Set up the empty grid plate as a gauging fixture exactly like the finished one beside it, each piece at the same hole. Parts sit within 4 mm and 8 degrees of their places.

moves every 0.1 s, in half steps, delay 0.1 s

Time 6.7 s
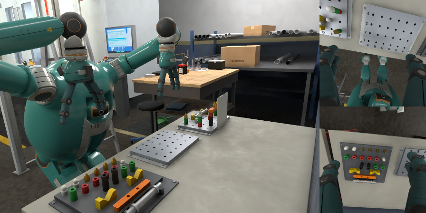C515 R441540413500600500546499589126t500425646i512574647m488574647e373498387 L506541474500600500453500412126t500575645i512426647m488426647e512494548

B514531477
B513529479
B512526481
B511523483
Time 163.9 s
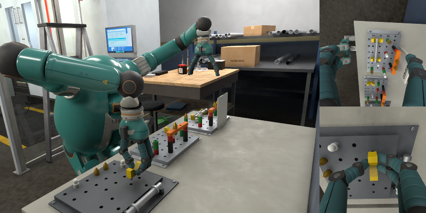C515 R478577398500600499585499447012t500486645i512514646m488515646e405502402 L553535545500600500581500441126t500575645i512426647m488426647e532498614

R508466541501466503500
R510472548501464503500
R511476551500464500500e508486506
R510480552500464500500e512484507
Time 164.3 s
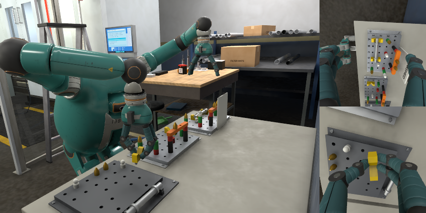C515 R479570407500600499595500470012t500486645i512514646m488515646e406500403 L553535545500600500581500441126t500575645i512426647m488426647e532498614

R511484555502464501500e516486507
R511488555502464501500
R511488555502464501500
R510490557500464500500
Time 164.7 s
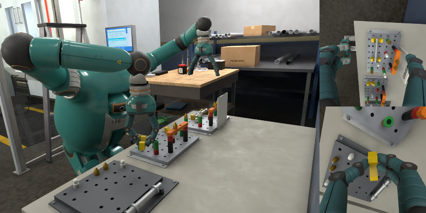C515 R482567419500600500600500498012t500486645i512514646m488515646e409497404 L553535545500600500581500441126t500575645i512426647m488426647e533499614

R510494557500464500500
R511496555502464501500
R511498555502464501500
R510500557500464500500e530488511
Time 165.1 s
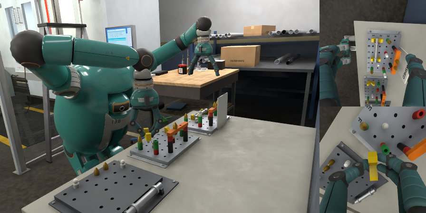C515 R484565433500600500596500529012t500486645i512514646m488515646e416495406 L553535545500600500581500441126t500575645i512426647m488426647e533499614

R510502557500464500500e534490513
R510504557502464501500e534492513
R511508555502464501500
R512510553501464498500
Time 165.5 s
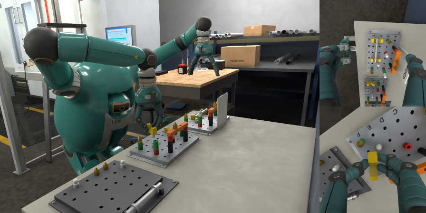C515 R486566444499600500586501551012t500486645i512514646m488515646e422494408 L553535545500600500581500441126t500575645i512426647m488426647e533498614

R510518552500464500500
R509528550502464501500
R507534543502466501500
R503538528500472500500
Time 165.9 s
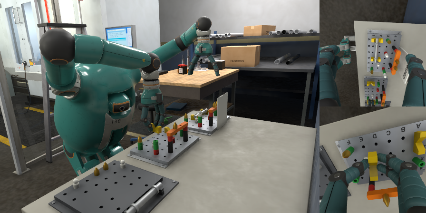C515 R488571455499600500568500573012t500486645i512514646m488515646e431495410 L553535545500600500581500441126t500575645i512426647m488426647e533498614

R501540513501480498500
R500534504501488498500t500508497i500493498m500493497
R500522500500496500500e506506501
R500510500e503496503
